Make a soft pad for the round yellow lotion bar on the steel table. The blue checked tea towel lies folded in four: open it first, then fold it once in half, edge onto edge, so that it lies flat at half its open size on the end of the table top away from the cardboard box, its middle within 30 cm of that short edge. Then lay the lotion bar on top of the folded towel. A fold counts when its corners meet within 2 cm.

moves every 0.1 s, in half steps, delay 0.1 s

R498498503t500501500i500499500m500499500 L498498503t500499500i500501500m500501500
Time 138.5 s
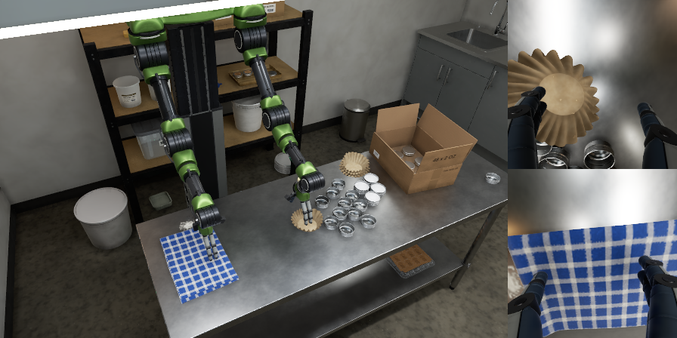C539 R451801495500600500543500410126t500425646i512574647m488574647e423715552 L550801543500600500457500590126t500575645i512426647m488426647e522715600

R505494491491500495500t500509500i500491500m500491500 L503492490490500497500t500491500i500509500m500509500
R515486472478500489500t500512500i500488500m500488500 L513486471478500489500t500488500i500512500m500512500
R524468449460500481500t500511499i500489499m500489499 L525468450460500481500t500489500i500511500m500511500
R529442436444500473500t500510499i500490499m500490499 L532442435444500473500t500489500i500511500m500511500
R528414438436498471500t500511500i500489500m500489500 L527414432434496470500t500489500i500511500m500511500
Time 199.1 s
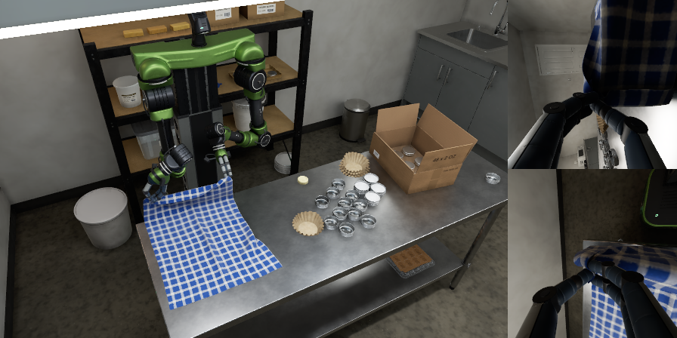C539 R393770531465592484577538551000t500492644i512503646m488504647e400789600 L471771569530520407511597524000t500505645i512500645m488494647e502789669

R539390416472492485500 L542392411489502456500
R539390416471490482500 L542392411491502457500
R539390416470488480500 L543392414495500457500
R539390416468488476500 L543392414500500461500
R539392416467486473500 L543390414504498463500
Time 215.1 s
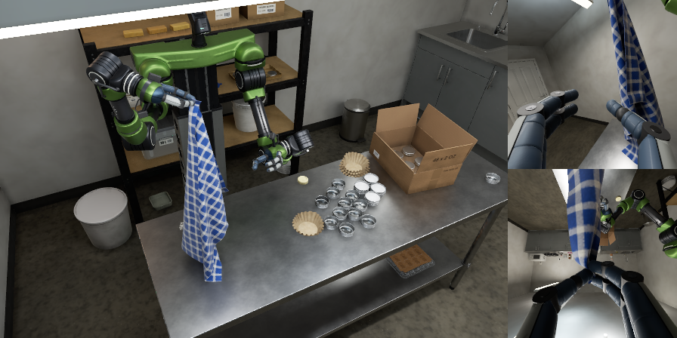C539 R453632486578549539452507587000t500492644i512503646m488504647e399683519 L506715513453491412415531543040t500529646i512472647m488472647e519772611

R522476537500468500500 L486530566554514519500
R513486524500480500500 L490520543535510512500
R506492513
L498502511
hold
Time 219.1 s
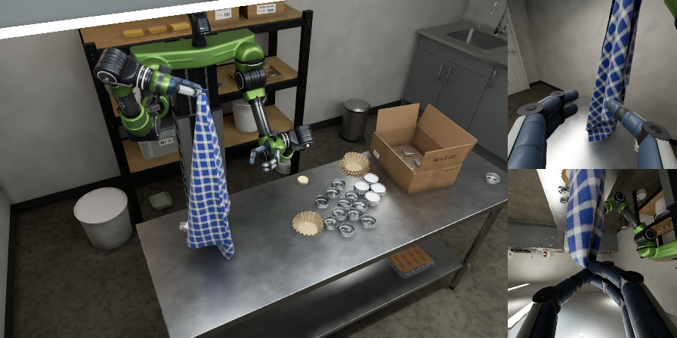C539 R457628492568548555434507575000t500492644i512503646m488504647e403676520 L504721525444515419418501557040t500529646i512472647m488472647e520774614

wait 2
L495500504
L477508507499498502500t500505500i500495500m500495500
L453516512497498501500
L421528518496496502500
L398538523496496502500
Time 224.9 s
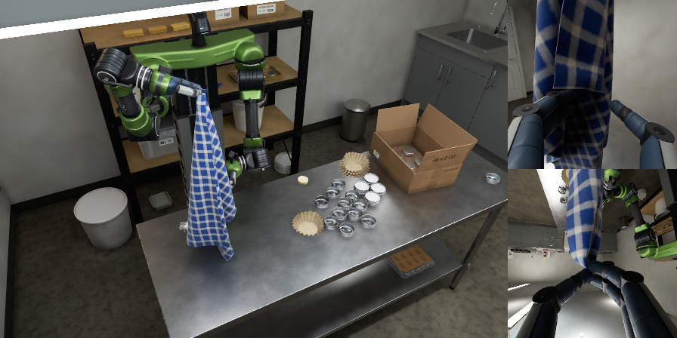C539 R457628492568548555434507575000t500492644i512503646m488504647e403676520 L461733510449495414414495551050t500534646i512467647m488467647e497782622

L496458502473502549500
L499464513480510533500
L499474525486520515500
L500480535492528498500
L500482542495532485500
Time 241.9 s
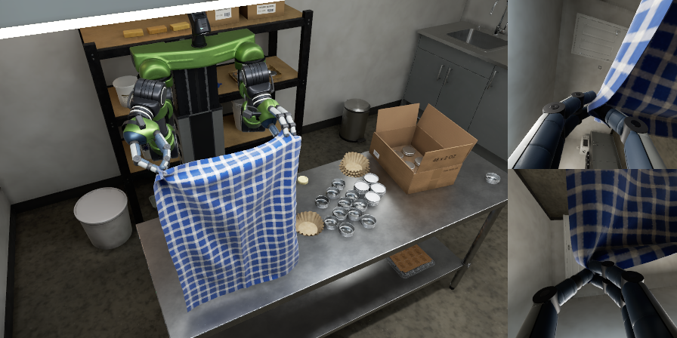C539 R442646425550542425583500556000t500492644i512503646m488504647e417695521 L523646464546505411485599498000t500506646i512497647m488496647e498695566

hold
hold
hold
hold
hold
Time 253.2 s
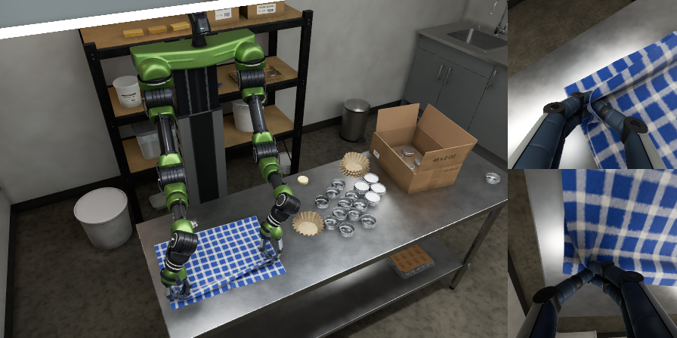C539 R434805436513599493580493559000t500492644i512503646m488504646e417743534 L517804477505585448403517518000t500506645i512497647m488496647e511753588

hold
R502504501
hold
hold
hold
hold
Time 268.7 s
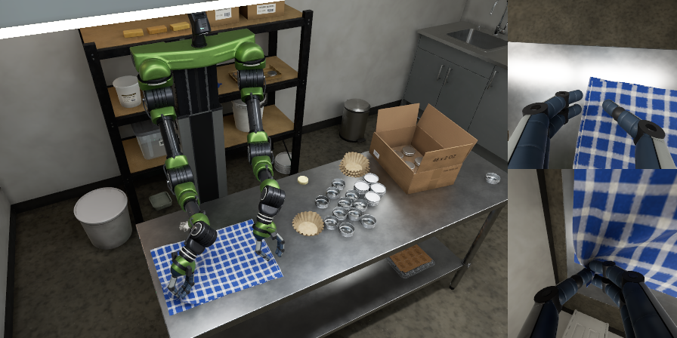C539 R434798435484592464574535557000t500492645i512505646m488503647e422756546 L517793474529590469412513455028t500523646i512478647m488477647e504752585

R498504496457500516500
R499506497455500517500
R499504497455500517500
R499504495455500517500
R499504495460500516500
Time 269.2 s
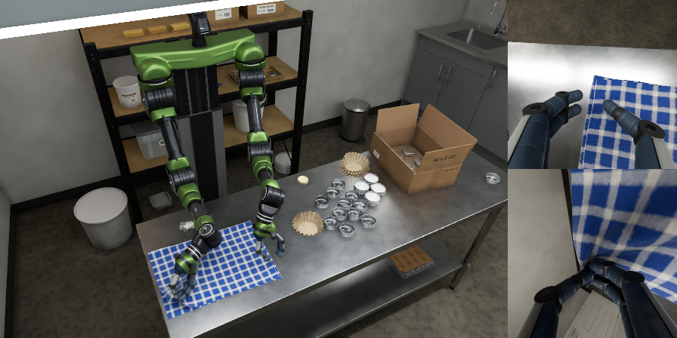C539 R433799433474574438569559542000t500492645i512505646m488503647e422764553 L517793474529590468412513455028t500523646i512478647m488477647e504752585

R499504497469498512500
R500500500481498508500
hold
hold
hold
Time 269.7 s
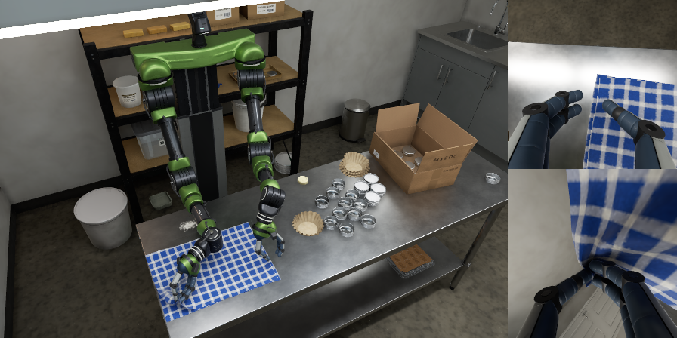C539 R433800432471564428565568534000t500492645i512505646m488503647e422765555 L517793474529590468412513455028t500523646i512478647m488477647e504752585

hold
hold
hold
R499498502
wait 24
Rt500510495i500493496m500492496
Rt500499498i500503499m500503498
Rt500487500i500515500m500516500
Rt500483501i500519501m500520500
Rt500485502i500516501m500518501
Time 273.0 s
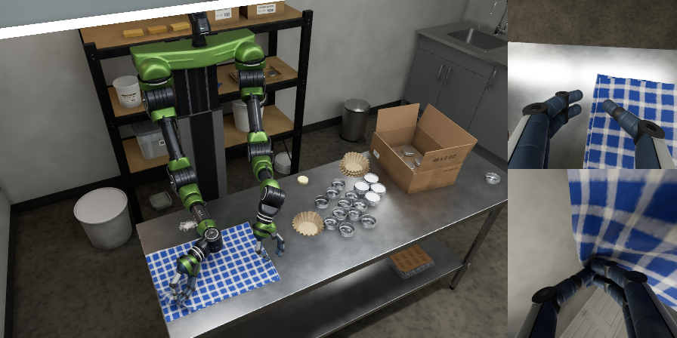C539 R433800432471564428565568534009t500486645i512512646m488511646e422765555 L517793474529590468412513455028t500523646i512478647m488477647e504752585

Rm500509500
Rt500498500i500503500
hold
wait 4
R498494503
R497488505504500498500
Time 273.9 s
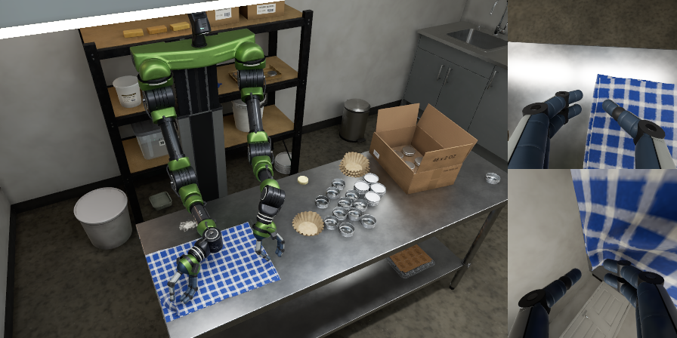C539 R433800432471564428565568534031t500475646i512524647m488524647e422765555 L517793474529590468412513455028t500523646i512478647m488477647e504752585

R494480506509500493500
R491472507519500488500
R490468505529498483500
R490466505540496475500
R489466503548496471500
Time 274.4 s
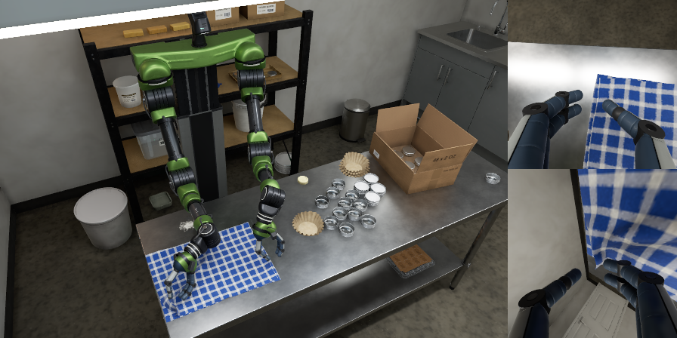C539 R431795433478576439571556543031t500475646i512524647m488524647e420765554 L517793474529590468412513455028t500523646i512478647m488477647e504752585

R490466501553494466500
R492468502557494464500
R492470502560494462500
R493474500559494463500
R493480500554494465500
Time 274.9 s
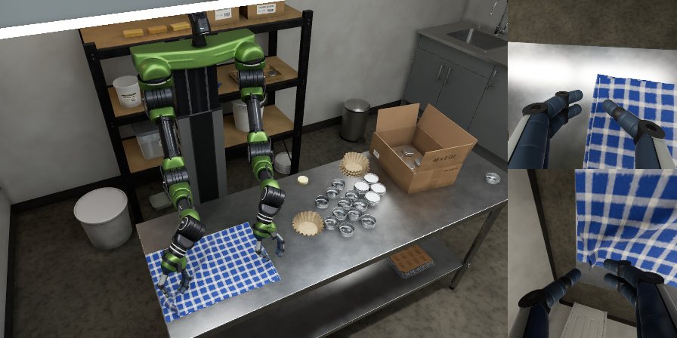C539 R430791433501596474578516561031t500475646i512524647m488524647e417752540 L517793474529590468412513455028t500523646i512478647m488477647e504752585

R495484501543496472500
hold
hold
R501496505504500498500
hold
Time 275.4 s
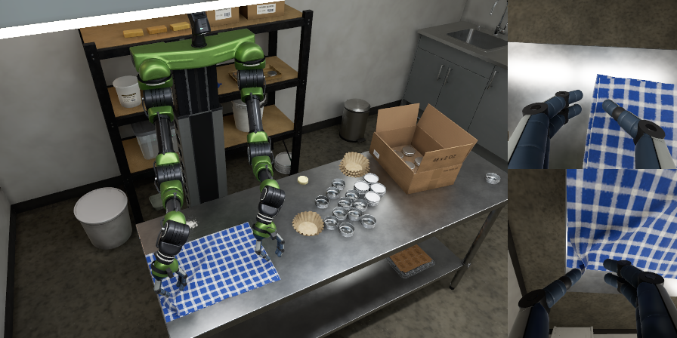C539 R429789433513599492577495563031t500475646i512524647m488524647e414742533 L517793474529590468412513455028t500523646i512478647m488477647e504752585

hold
R498498496497496505500t500504500i500495500m500496500 L489502510503510502500t500504500i500496500m500496500
R494498487491490511500t500505500m500495500 L479504515505522503500t500512500i500487500m500488500
R492500474486484520500t500505500i500495500m500495500 L464508525509538505500t500520500i500480500m500480500
R490502466482480526500t500503499i500498499m500498499 L455512532510550506500
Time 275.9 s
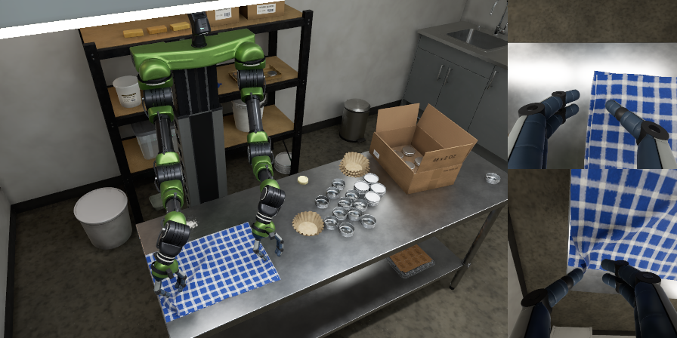C539 R428789431509599490575500566023t500480646i512520647m488520647e415742532 L514794476525591468407513464050t500534646i512467647m488467647e504752585

R490504462480478530500t500507498i500494499m500495499 L448514536512558507500
R489508461479476532500t500501500i500499500m500499500 L444516539512562507500
R489512461477476531500t500499501 L442516538512562507500
R490514462477476531500t500497501 L441516537513562505500
R494520464476476532500 L442516535515562507500
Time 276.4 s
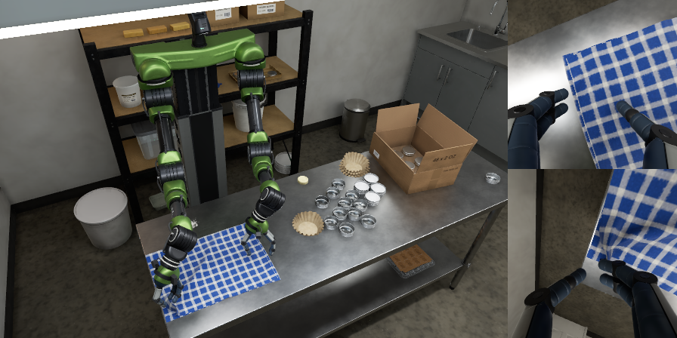C539 R425791421490596475560525576018t500482645i512517646m488518646e417740532 L502797482507595469401510507069t500544646i512458647m488457647e504751585

R501526471479476532500 L444516534515560507500
R508532484483480525500 L456518530512548507500
R513534498487486518500 L469520524509534505500
R513532510 L482522517505520503500
R513530517495496504500 L491522511
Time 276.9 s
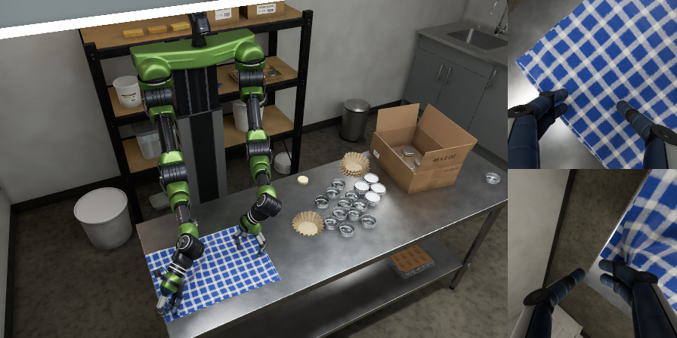C539 R426797417479591463545542579019t500481645i512518647m488518646e419741533 L494801487495597475407505538069t500544646i512458647m488457647e503746581

R512524519 L497522505
R511522521 L500522504
R511520521 L501520503
R509520520 L501518503
R507514516 L502514504
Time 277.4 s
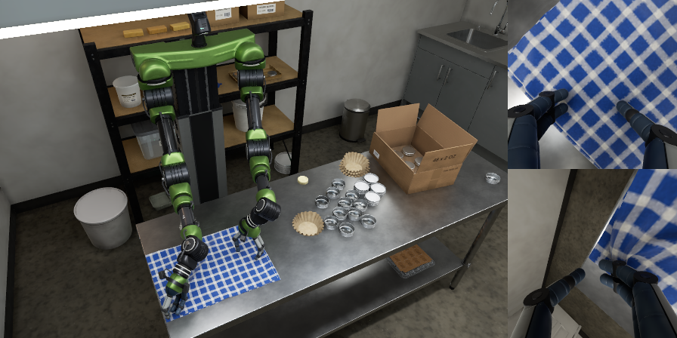C539 R429804420479590462544544578019t500481645i512518647m488518646e420745536 L493807487494597476409504540069t500544646i512458647m488457647e503744580

R504510512 L501510505
hold
R502500508
R500498507
hold
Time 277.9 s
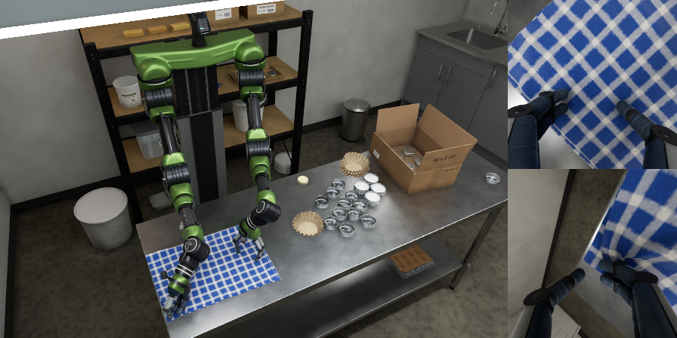C539 R429805421479590462544544578019t500481645i512518647m488518646e421746537 L493808488494597476408504540069t500544646i512458647m488457647e503744580

Lt500501500
hold
hold
Rm500501501
R500496507
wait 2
Lt500501500
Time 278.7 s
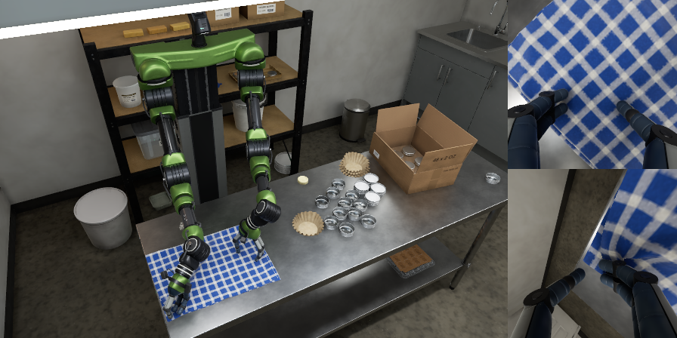C539 R430805421479590462544544578020t500481645i512518647m488518647e421746537 L493808487494597476408504540069t500544645i512458647m488457647e503744580

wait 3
R500498504 L501502505
L507502509
R498498503m500500499 L511502513
L519502519t500501500
R498496503 L523502523
R498496503 L528502526
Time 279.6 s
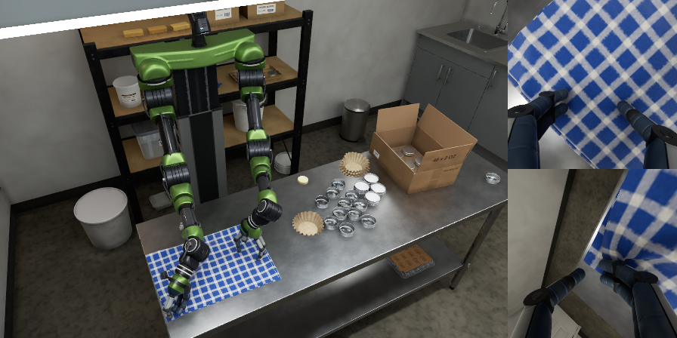C539 R429806421479590462544544578020t500481645i512518647m488518646e421746537 L495808489494597476408504540071t500545645i512458647m488457647e504747582

R499496502 L529502525
L528502524
R498496503m500500501 L523502521t500499501
R498496503
hold
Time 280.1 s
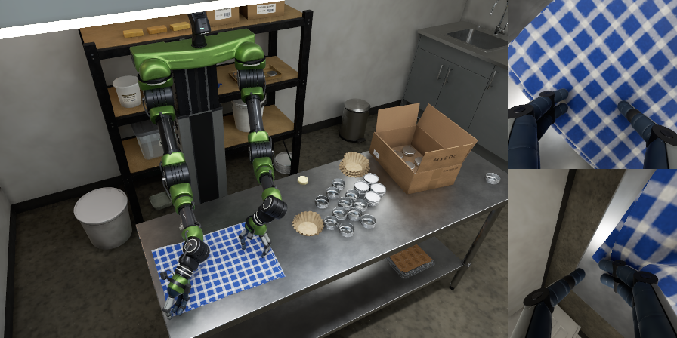C539 R429806421479590462544544578020t500481645i512518647m488518647e421745536 L500808493494597476408504540071t500546646i512458647m488457647e506751585

L505502508t500498500
hold
Lt500497500
hold
R500492504
R497482505
R495468504
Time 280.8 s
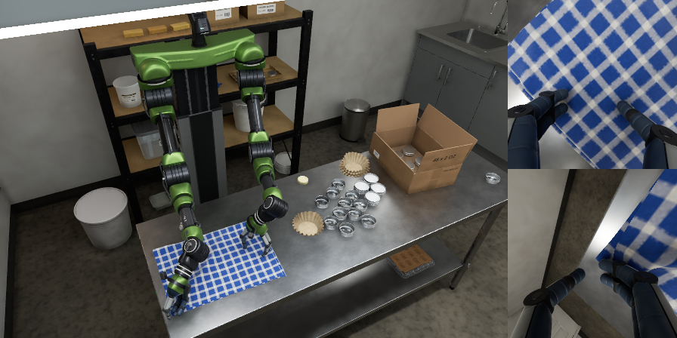C539 R429805420479590462544544578020t500481645i512518647m488518647e421745536 L500808493494597476408504540070t500545646i512458647m488457647e506752585

R495450509
R497438512 Lt500497500
R500432519 Lt500497499
R503440518
hold
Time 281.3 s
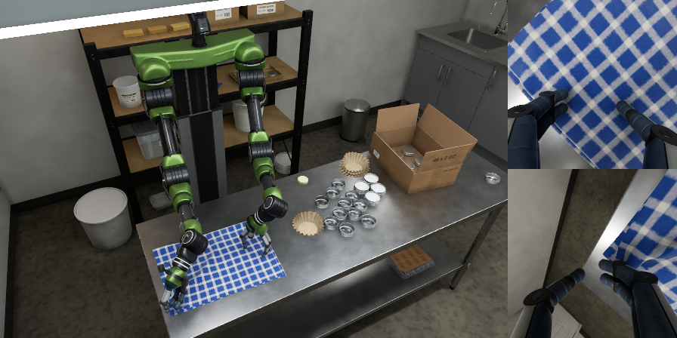C539 R428794422479590462544544578020t500481645i512518647m488518647e419750540 L500808493494597476409504540068t500543645i512458647m488457647e506752585

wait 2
R500496504 Lt500500501
Lt500501501
hold
R504498505
R522504511 Lt500502500
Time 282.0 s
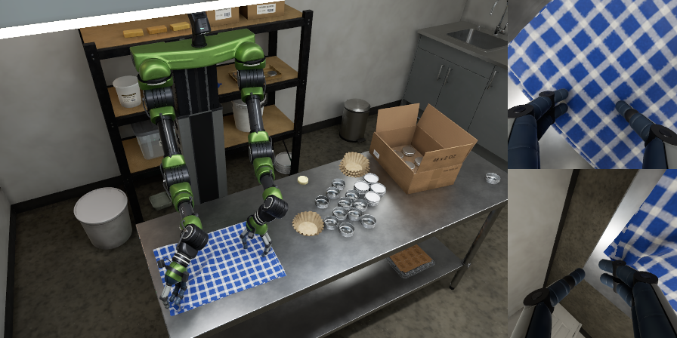C539 R429792423479590462544544578020t500481645i512518647m488518647e419751540 L500808493494597476409504540068t500543646i512458647m488457647e506752585

R541514520
R553526525
R553536525 Lt500502500
R533540515
R513540505
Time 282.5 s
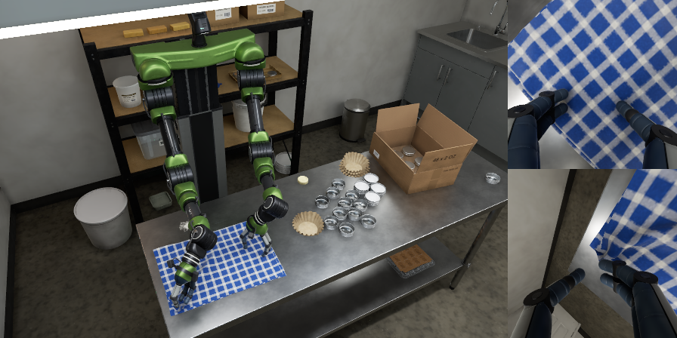C539 R437797426479590462544544578020t500481645i512518647m488518647e423751542 L500808493494597476409504540069t500543645i512458647m488457647e506752585

R493536496 Lt500502500
R484532492
R476524490
R472516488
R471506487
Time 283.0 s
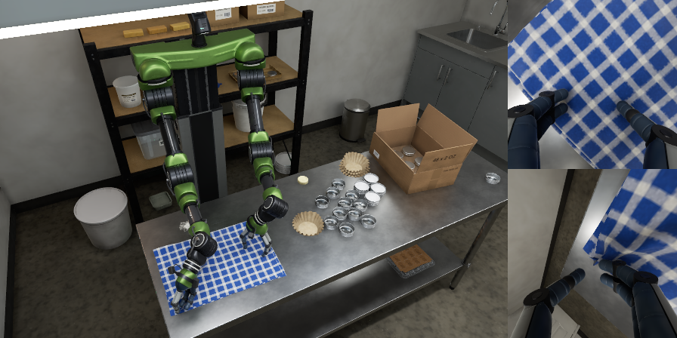C539 R435804424479590462544544578020t500481645i512518647m488518647e423749540 L500808493494597476409504540070t500544645i512458647m488457647e506752585

R471502487
R469500486
R471498487 Lt500502501
R479500492
R489502498
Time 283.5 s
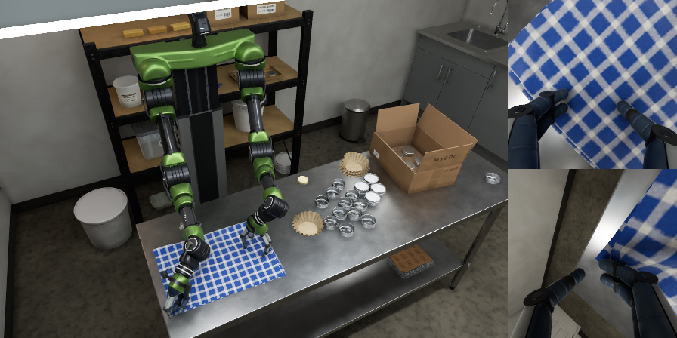C539 R429805421479590462544544578020t500481645i512518647m488518647e421746537 L500808493494597476409504540070t500544646i512458647m488457647e506752585

hold
hold
R500488504
R499474506 Lt500501500
R500452512
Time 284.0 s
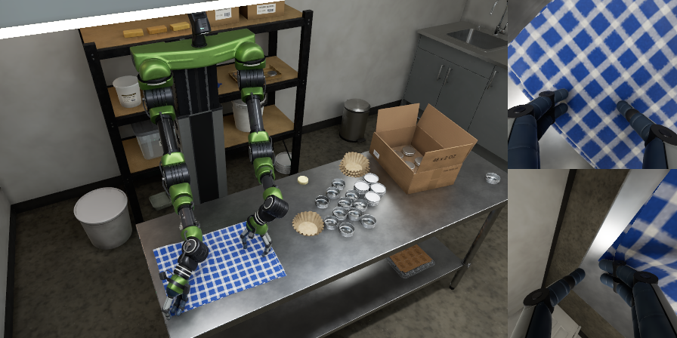C539 R428804420479590462544544578020t500481645i512518647m488518647e420745536 L500808493494597476409504540070t500544646i512458647m488457647e506752585

R500432516
R503414523
R506408525 Lt500501499
R507430520
hold
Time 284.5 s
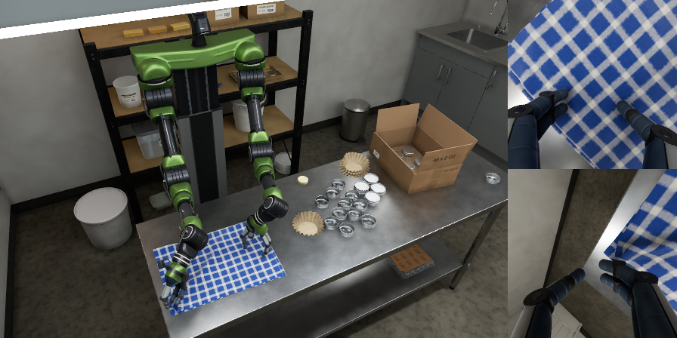C539 R429789423479590462544544578020t500481645i512518647m488518647e419752541 L500808493494597476409504540070t500544645i512458647m488457647e506752585

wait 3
Lt500501501
hold
R499496502
R500498500
hold
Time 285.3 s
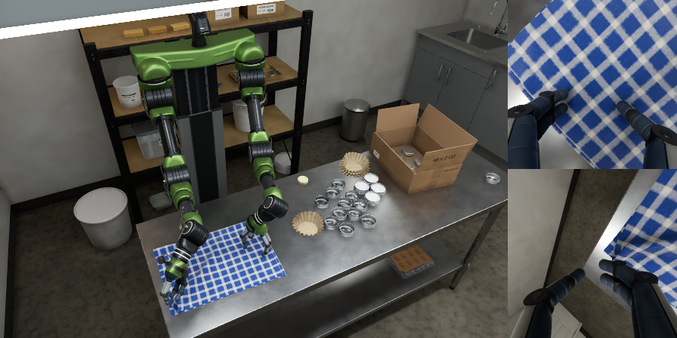C539 R429788424479590462544544578020t500481645i512518647m488518647e420752541 L500808493494597476409504540070t500544646i512458647m488457647e506752585

hold
hold
R500500507502500492500t500496500i500504500m500504500
R499504513507502481500t500493500i500507500m500507500 Lt500501500
R497508521512504468500 Lt500501500
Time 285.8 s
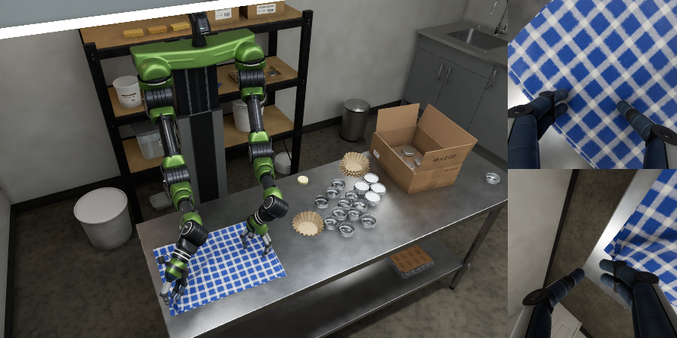C539 R429788424482591463546541579026t500478645i512521647m488521647e419752541 L500808493494597476409504540070t500544646i512458647m488457647e506752585

R495512527517504456500 Lt500501500
R496514530519506449500 Lt500499500
R495516532520506447500 Lt500499500
R496516530520506447500 Lt500499500
R495516532520504447500 Lt500501500
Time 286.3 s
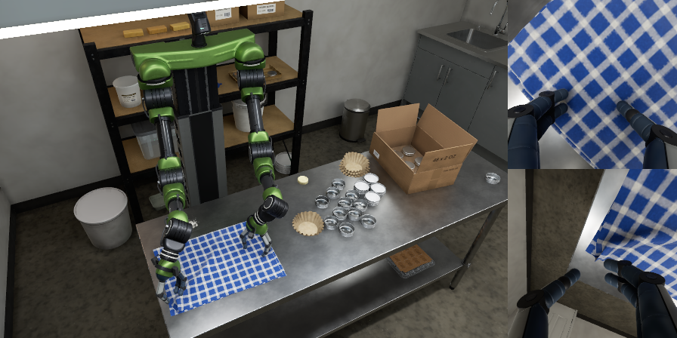C539 R429791429509596474558516580034t500474645i512525647m488525647e413754541 L500808493494597476409504540070t500544645i512458647m488457647e506752585

R497518533520504447500
R498518531520504447500
R497514528518504455500
R497510521514504464500
R498506515509502477500 Lt500500501
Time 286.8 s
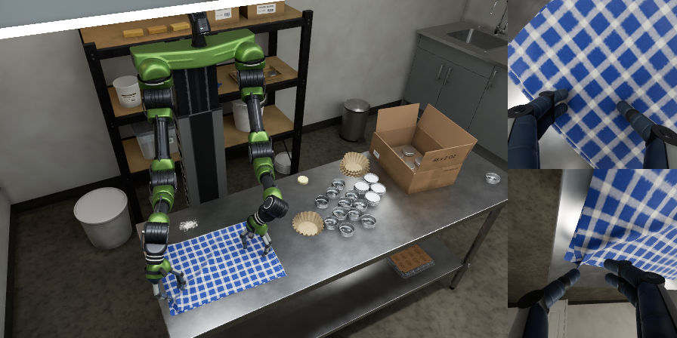C539 R429795435542590487560483578034t500474645i512525647m488525647e405757541 L500808493494597476409504540070t500544645i512458647m488457647e506752585

hold
hold
Lt500501500
R501498503
Lt500500499
R503508502
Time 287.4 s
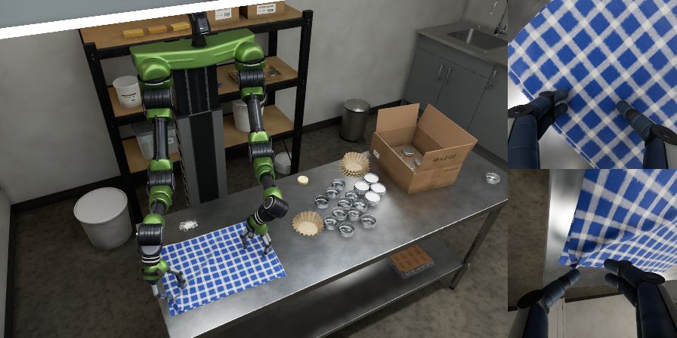C539 R429796436549587489559477577034t500474645i512525647m488525647e402757541 L500808493494597476409504540070t500544646i512458647m488457647e506751585

R509528501
R513544498
R514550497
R514542492
R516528489
